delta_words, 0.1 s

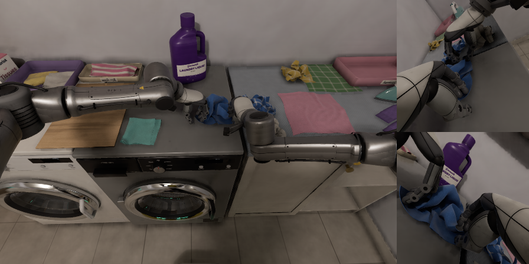R 136 528 543, -4 90 44, -8 -44 89, 19, tips 16 34 134, 25 69 135, 7 69 135, -11 69 131. L -8 524 521, 3 100 1, -91 3 -42, 23, tips 15 -31 134, 25 -71 135, 7 -71 135, -11 -70 131. Base. Head 0 49. Camera 551, 0 75 66, 100 0 0

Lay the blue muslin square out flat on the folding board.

R down 2 open 4t499495501i500500500m500500500r500500500 L right 2 away 1 close 4t501497500i500503500m500503500r500502500 B500500500
